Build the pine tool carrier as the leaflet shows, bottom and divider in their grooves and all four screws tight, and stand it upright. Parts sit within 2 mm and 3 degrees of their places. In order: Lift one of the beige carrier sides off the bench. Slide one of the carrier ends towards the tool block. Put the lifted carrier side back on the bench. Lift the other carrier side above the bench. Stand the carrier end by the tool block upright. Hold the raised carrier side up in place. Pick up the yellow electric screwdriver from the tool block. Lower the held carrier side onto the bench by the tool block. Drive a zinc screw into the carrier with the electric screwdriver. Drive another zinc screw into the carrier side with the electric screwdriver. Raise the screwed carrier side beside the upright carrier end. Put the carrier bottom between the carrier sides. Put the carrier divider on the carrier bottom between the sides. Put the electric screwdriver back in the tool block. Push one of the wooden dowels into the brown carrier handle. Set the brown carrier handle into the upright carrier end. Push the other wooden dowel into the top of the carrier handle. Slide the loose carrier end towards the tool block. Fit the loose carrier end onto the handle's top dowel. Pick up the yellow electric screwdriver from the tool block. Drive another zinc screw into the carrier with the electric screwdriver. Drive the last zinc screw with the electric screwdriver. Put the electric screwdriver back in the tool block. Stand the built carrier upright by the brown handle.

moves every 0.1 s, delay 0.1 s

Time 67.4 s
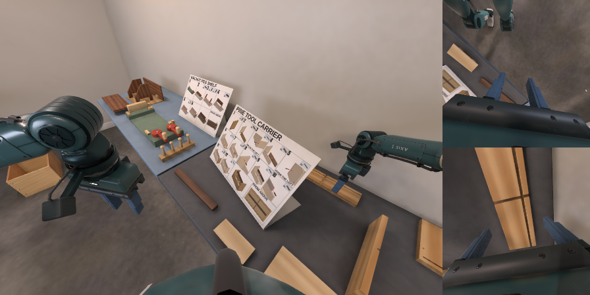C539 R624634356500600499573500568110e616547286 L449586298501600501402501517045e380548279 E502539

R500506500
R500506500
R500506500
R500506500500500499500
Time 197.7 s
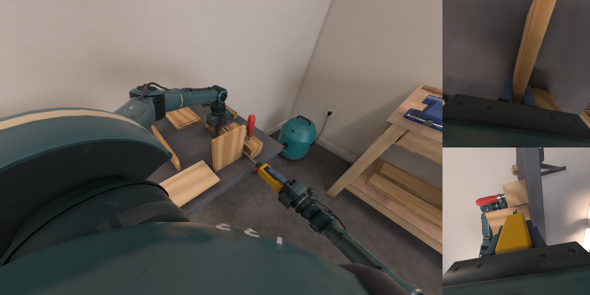C546 R546628340440499580500600502042e593595229 L497636404499600499578501562015e451559349 E543546

R491499507
R490496506 L501515496
R489496506
R490497507
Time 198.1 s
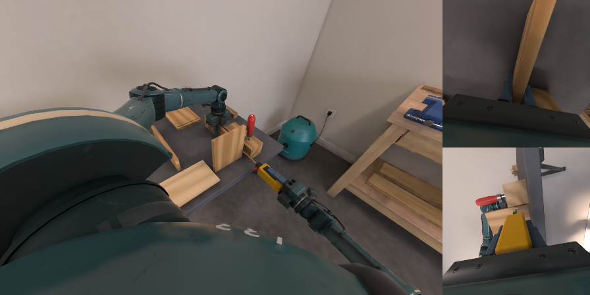C546 R545628340441500580501600500042e593594229 L497636404499600500578501562015e451559349 E543546

R490501508
R491503509
R491504508
R491503508
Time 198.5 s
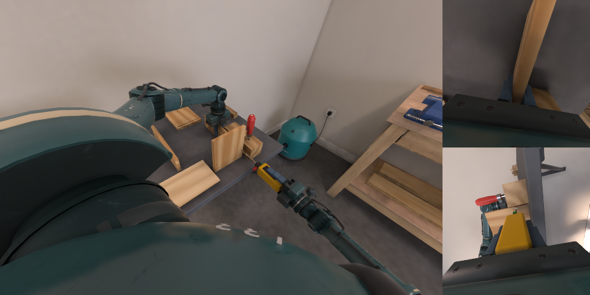C546 R545628341440499580500600502042e592595230 L497636404499600499578501562015e451559349 E543546

R490500508
R490495508
R489494508
R489495508
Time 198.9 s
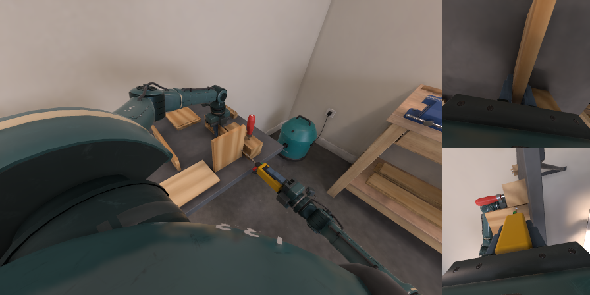C546 R545628341440500580501600500042e593594230 L497636404499600499578501562015e451559349 E543546

R490499508
R492503509
R491504510
R491504509
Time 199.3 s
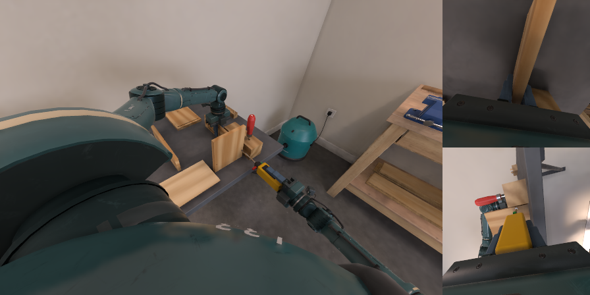C546 R545628341440499580500600502042e592595231 L497636404499600499578501562015e451559349 E543546

R489500508
R487495506
R487494506
R487495507
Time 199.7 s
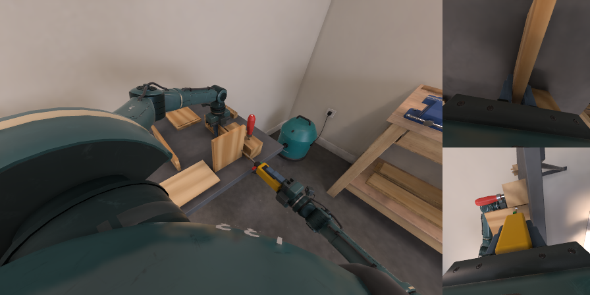C546 R544628341441500581501600501042e592595229 L497636404499600499578501562015e451559349 E543546

R490499509
R492502510
R492503510
R491502510
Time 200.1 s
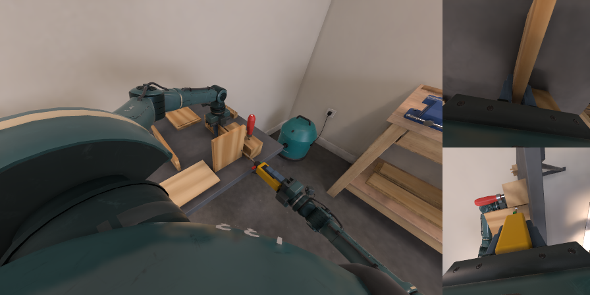C546 R545628342440499580501600502042e591595231 L497636404499600499578501562015e451559349 E543546

R490499509498499500500
R488495507
R487493506
R487495506
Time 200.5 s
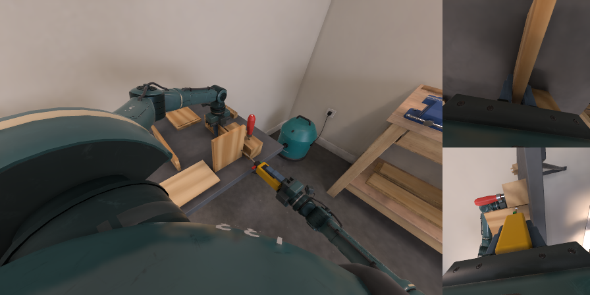C546 R544628342440501580502600501042e592594230 L497636404499600499578501562015e451559349 E543546

R489498509
R492501511
R493501511
R492500511
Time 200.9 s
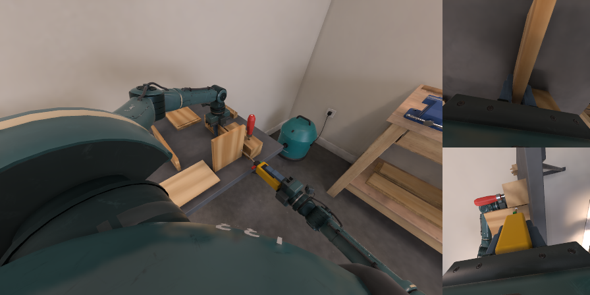C546 R544628342439500579501600501042e591594232 L497636404499600499578502562015e451559349 E543546

R489498509
R487495506
R486494506
R487495506
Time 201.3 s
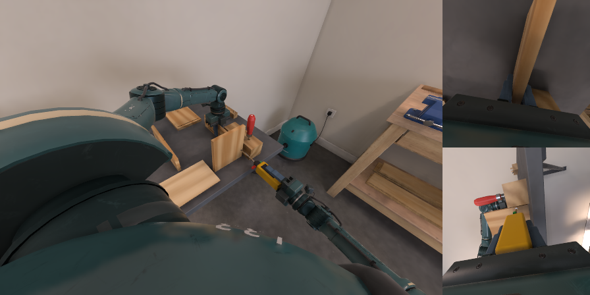C546 R544628342440501580502600500042e592594230 L497636404499600499578501562015e451559349 E543546

R489498508
R492501511
R492501511
R491500510
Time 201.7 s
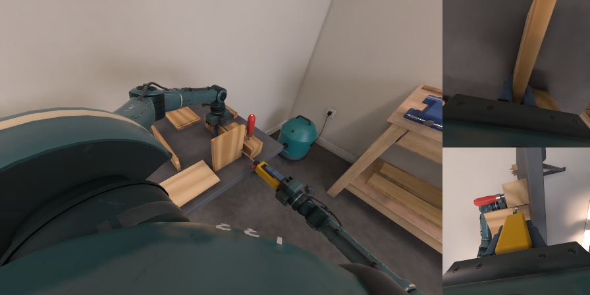C546 R544628343439500579501600502042e591594232 L497636405499600499578502562015e451559349 E543546

R489497509
R487495507
R487494506
R487495506
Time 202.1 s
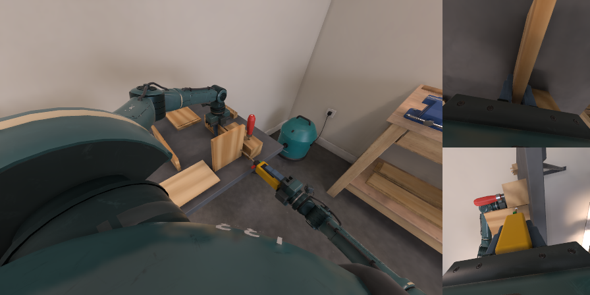C546 R544628342440501580502600500042e592594231 L497636405499600499578502562015e451559349 E543546

R490498508
R492500510
R492500511
R491500510
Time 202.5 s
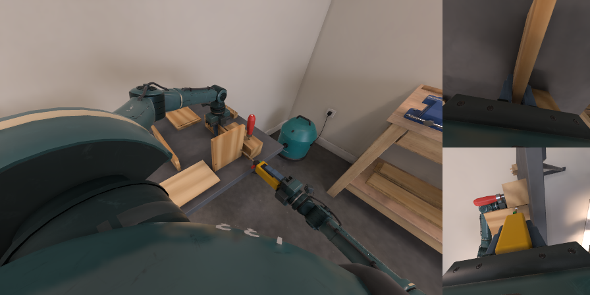C546 R544628343439500579502600501042e591594232 L497636404498600499578502562015e451559349 E543546

R489497509
R487495507
R488494507
R488495507
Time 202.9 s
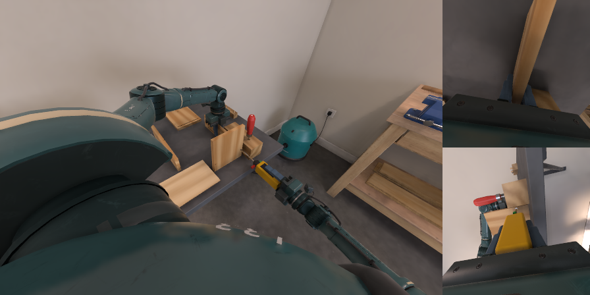C546 R544628343440501580502600500042e592594231 L497636405498600499578502562015e451559349 E543546

R489498508
R491502509
R491502510
hold
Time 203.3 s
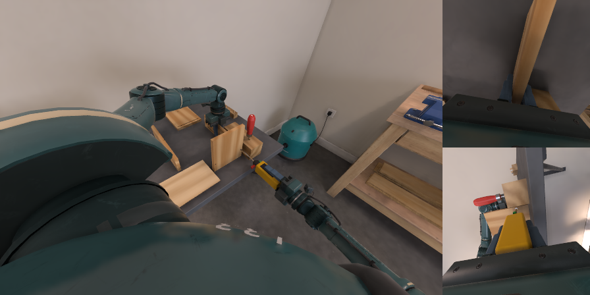C546 R544628343439500579501600502042e591595232 L497636405498600499578502562015e451559349 E543546

R488498508
R487495507
R487495506
R487495507
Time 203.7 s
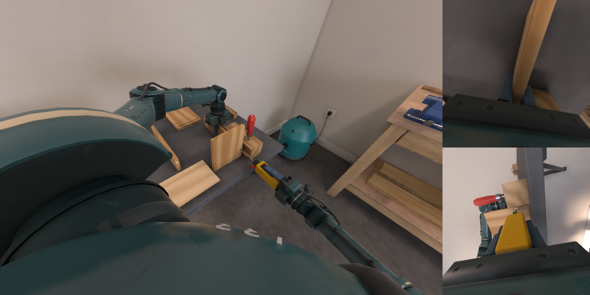C546 R543628343440501580502600501042e591594231 L497636405498600499578502562015e451559349 E543546

R489498508
R491500509
R491501510
hold
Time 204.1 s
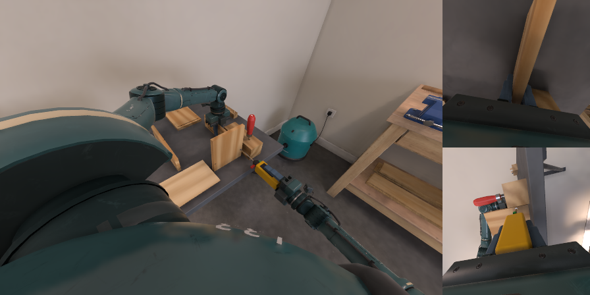C546 R543628343440500580502600501042e591595232 L497636405498600499578502562015e451559349 E543546

R489498508498499502500
R487495507
R487495507
R487495507
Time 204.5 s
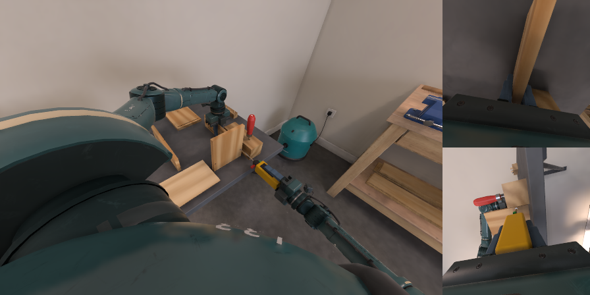C546 R543628343440501580502600501042e591594231 L497636405498600499578502562015e451559349 E543546

hold
R489496508
hold
hold
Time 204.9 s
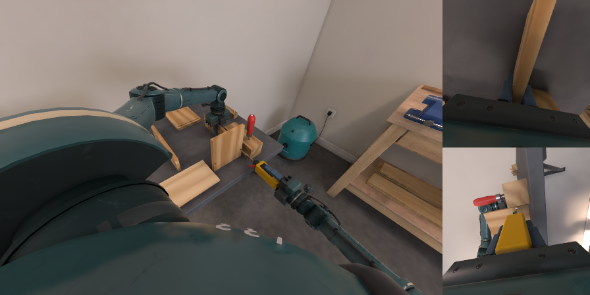C546 R543628343440501580502600500042e591594232 L497636405498600499578502562015e451559349 E543546

R488497508
hold
hold
hold
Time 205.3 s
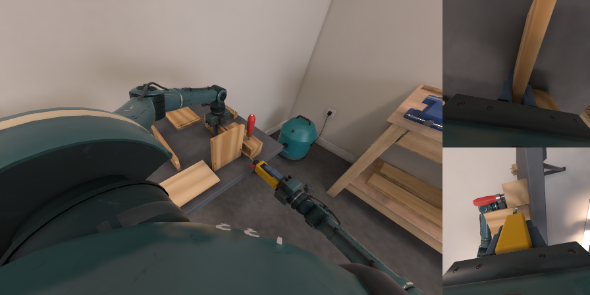C546 R543628343440501580502600501042e591594232 L497636405498600499578502562015e451559349 E543546

hold
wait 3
R489497508500498503500
hold
hold
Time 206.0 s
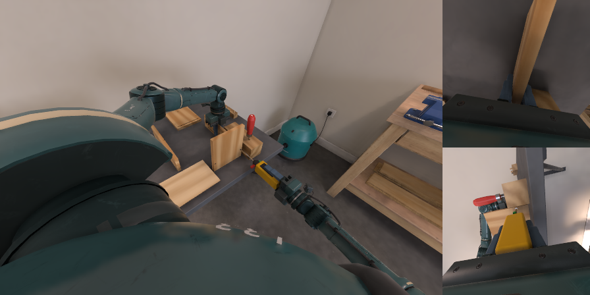C546 R543628343440500580502600501042e591594232 L497636405498600499578502562015e451559349 E543546

hold
R500501502500500500500
hold
hold
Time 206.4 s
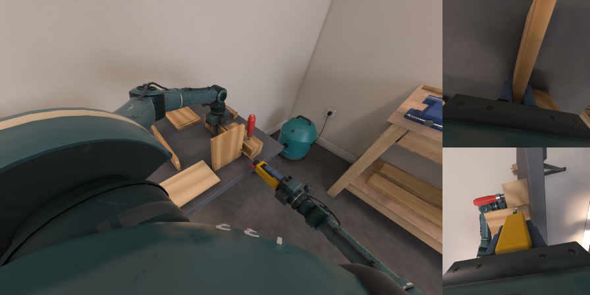C546 R544628343439500580502600502042e591595231 L497636404498600499578502562015e452559349 E543546

hold
hold
R500501501500500500500
hold
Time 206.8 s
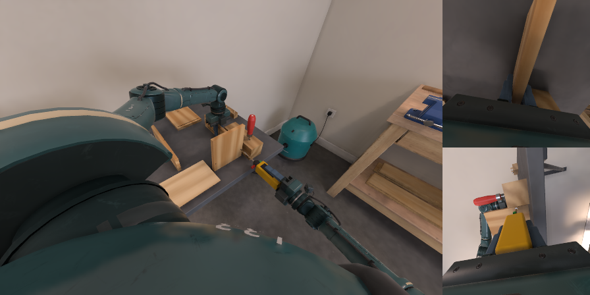C546 R544628343439500580502600502042e591595231 L497636404499600499578502562015e451559349 E543546

R501501501
hold
R501501500
L502514494
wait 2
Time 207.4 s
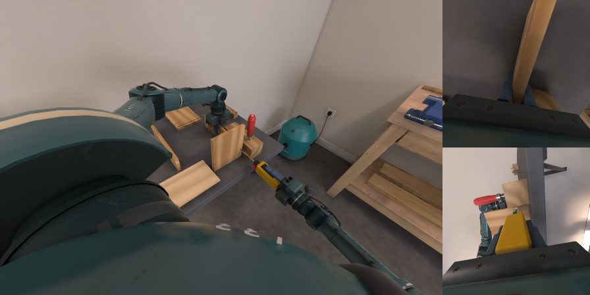C546 R544628342439500580502600502042e591595231 L497636404499600499578501562015e451559349 E543546

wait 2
R503501498 L502513495
R505501495 L502512496
R506501494 L501510497
R505500495 L500508497
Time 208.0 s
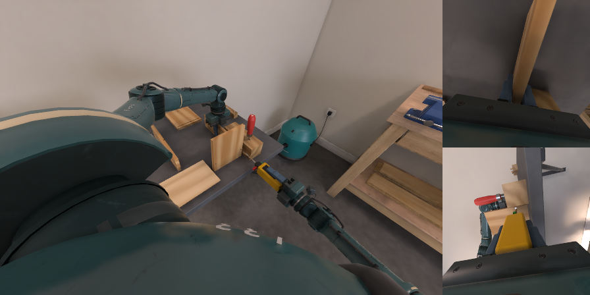C546 R546628340439500580503600502042e593595229 L497636404499600499578501562015e451559349 E543546

R504500497 L500506498
L500504498
L500501498
L500500498
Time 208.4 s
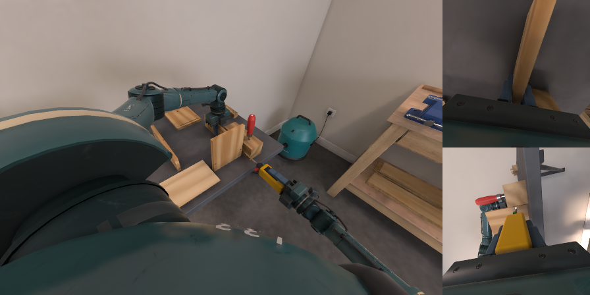C546 R547628339439500580502600502042e594594227 L497636403499600499578502562015e451559348 E543546

R500499500 L500499498
hold
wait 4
R499499499
R499499498 L499499499
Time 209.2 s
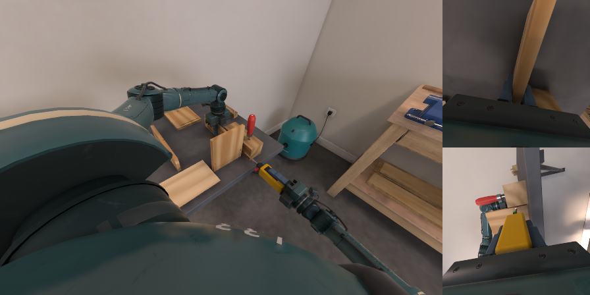C546 R547628339439500580502600502042e594594227 L497636403498600499579502562015e450559348 E543546

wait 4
L500500499
L500501499
hold
hold
L500502500500500500525
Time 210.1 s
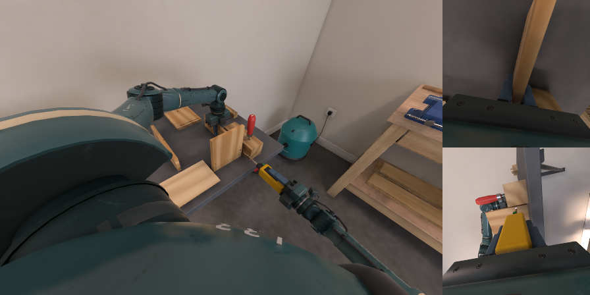C546 R547628339439500580502600502042e594595227 L497636403498600499579502562015e450559348 E543546

hold
hold
hold
hold
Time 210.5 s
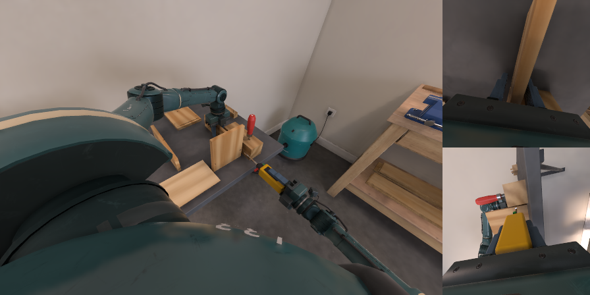C546 R547628339439500580502600502042e594595227 L497636403498600499579502562040e450559348 E543546

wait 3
R501499498 L500498499
R502498496 L500496499
R505498492 L499493500
R508499487 L499491500
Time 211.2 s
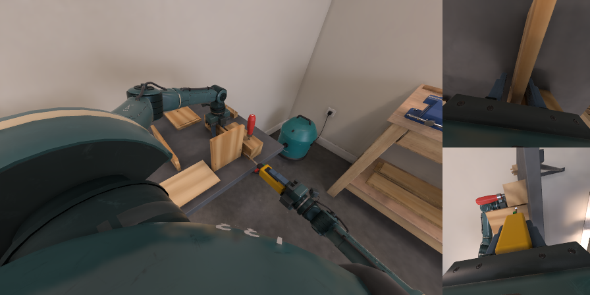C546 R547628337439500580503600502042e595594225 L497635403498600499579502561040e450558348 E543546

R512499483 L500487500
R514497481 L501483500
R516495479 L500479500
R516494478 L499477499
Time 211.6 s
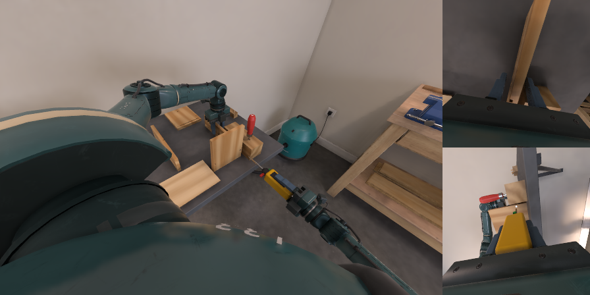C546 R552627330440500580503600502042e600593217 L497629403498600499579502562040e448556348 E543546

R517489478 L499476499
R517483480 L501476497
R517476481 L500475495499499500500
R517470482 L499474492
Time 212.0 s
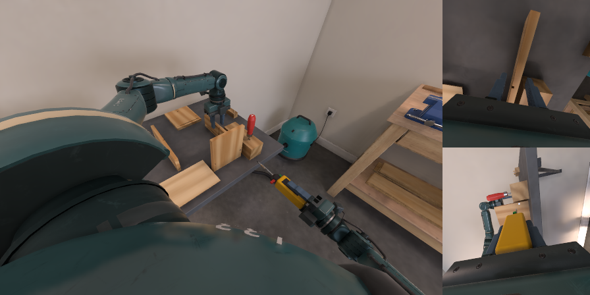C546 R560622321440500580503600501042e607588207 L497619402498600499579502562040e445552348 E543546

R518466482 L498473488500498500500
R518464482500500501500e520473480 L497472484500498500500
R518463482 L496471481500497500500e483487496
R519462483500499501500 L496470479499497500500
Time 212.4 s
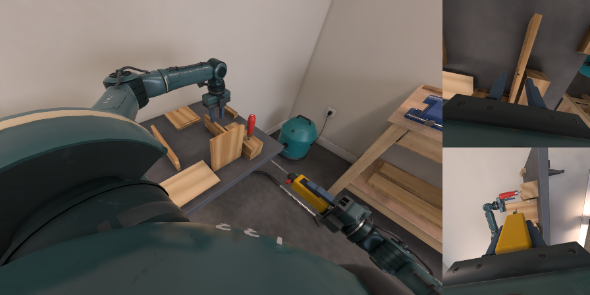C546 R567607313440500580502600501042e616577198 L496607396499600499577502564040e438548347 E543546

R519461483 L496470478499497500500
R519461483 L496470477499497500500
R518461484 L496470478500497500500
R517462484500500501500 L497470479500497500500
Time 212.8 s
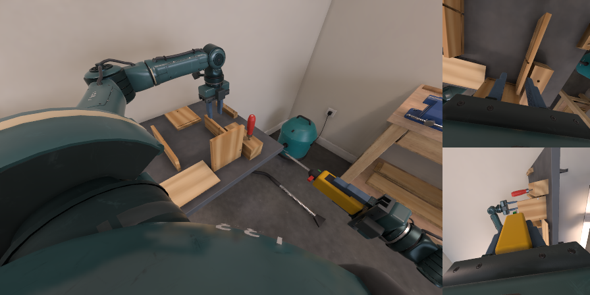C546 R576591306439500579502600501042e621565189 L494594387499600499574502567040e432544345 E543546

R518462483 L497471480499497500500
R518463483 L497472480499498500500
R517464483 L497473481499498500500
R516466483 L497475483500498500500
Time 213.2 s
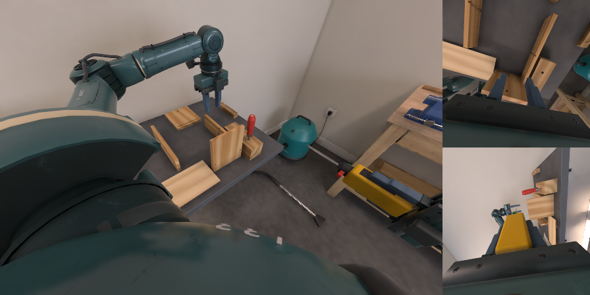C546 R583575298439500579501600500042e622554179 L493582378499600499571502570040e429542343 E543546

R514471486500500501500 L497480486500498500500
R512477489 L498485489499498500500
R508484493 L499490492
R505489497 L500494495
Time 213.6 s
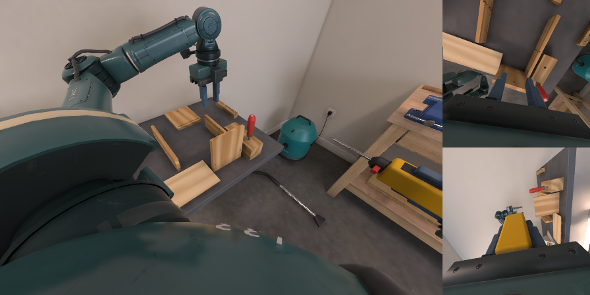C546 R589564293439500579500600500042e621549173 L492574373499600498569502572040e427540342 E543546

R502494499
hold
hold
hold
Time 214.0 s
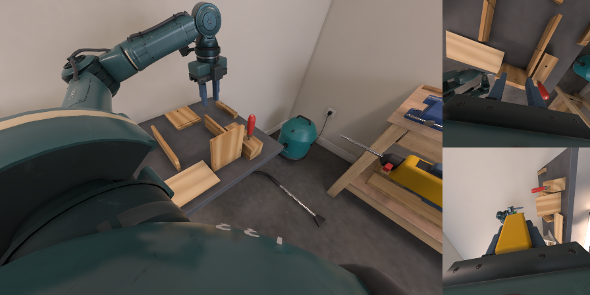C546 R590562292439500579500600500042e621548173 L492573372499600498569502572040e427540342 E543546

hold
B500500501
B501499505
B503497512
B506495521
B509492530
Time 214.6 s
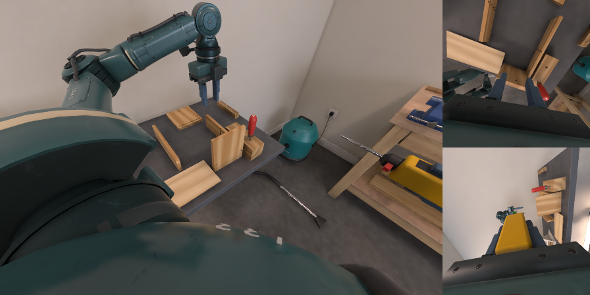C546 R590562292439500579500600500042e622548174 L492573372499600498569502572040e427540342 E543546

B511490539
B513488547
L500499500 B515486554
B518485560
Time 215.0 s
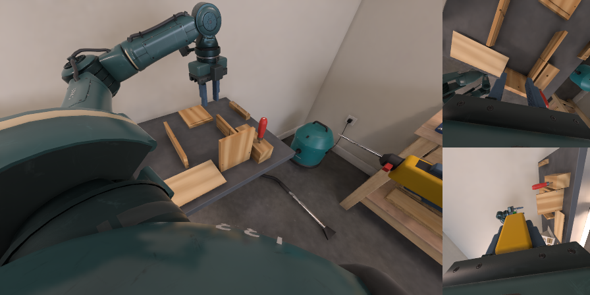C546 R590562292439500579500600500042e624548176 L492573372499600498569502572040e426540341 E543546

B520483567
B521482571
B522481576
B523481579
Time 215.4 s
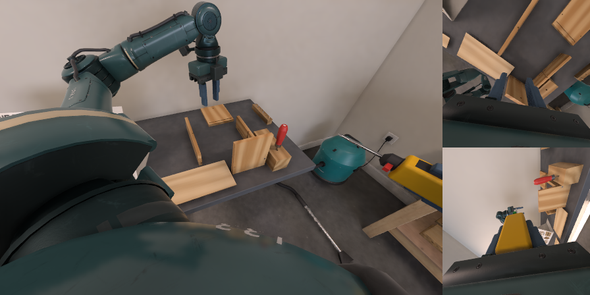C546 R590562292439500579500600500042e624548177 L492573372499600498569502572040e426540341 E543546

B523481581
B524480582
B524480583
B524480583
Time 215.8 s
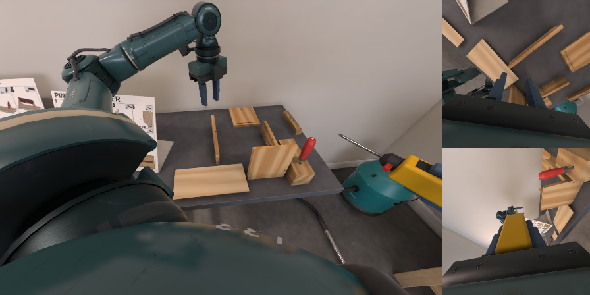C546 R590562292439500579500600500042e625548177 L492573372499600498569502572040e426540340 E543546

B524480581
B523481578
R500500500 B521482575
B520483570
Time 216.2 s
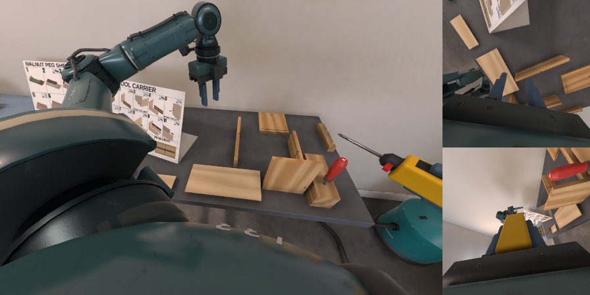C546 R590562292439500579500600500042e624548176 L492573372499600498569502572040e426540341 E543546

B519484565
B517485559
B514487552
B512489544
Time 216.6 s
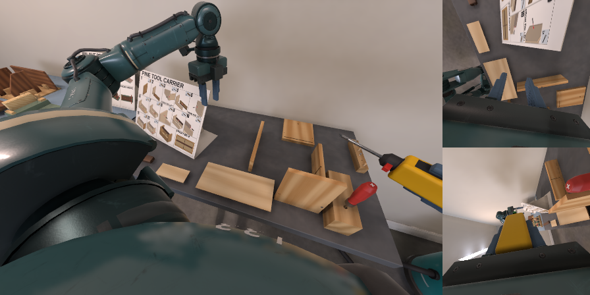C546 R590562292439500579500600500042e623548175 L492573372499600498569502572040e426540341 E543546

B510491536
B508493528
B506495519
B503497510
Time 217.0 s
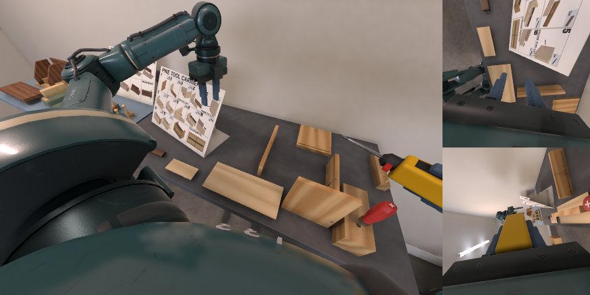C546 R590562292439500579500600500042e622548174 L492573372499600498569502572040e427540342 E543546

B502497506
B504493511
B510487522
B515480534
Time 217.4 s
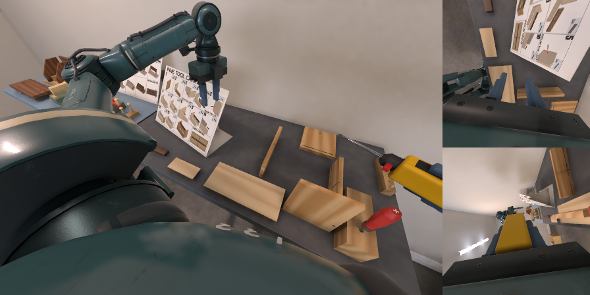C546 R590562292439500579500600500042e623548174 L492573372499600498569502572040e428540342 E543546

B520475543
B523471551
B526468556
B527467558
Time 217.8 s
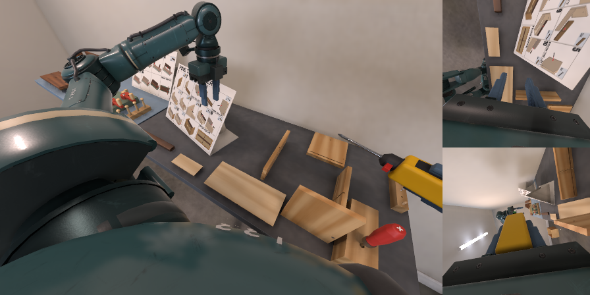C546 R590562292439500579500600500042e625548175 L492573372499600498569502572040e427540341 E543546

B527467557
B525469554
B522473548
B518478540
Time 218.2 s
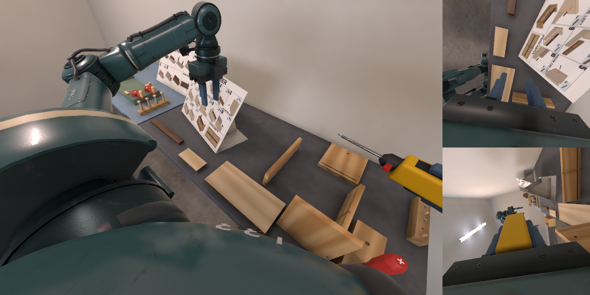C546 R590562292439500579500600500042e624548175 L492573372499600498569502572040e427540341 E543546

B513483529
B508489518
hold
hold
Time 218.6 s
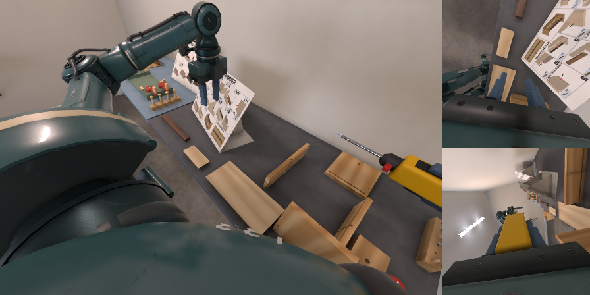C546 R590562292439500579500600500042e621548173 L492573372499600498569502572040e427540343 E543546

B500500500
E491499
E467496
E434493
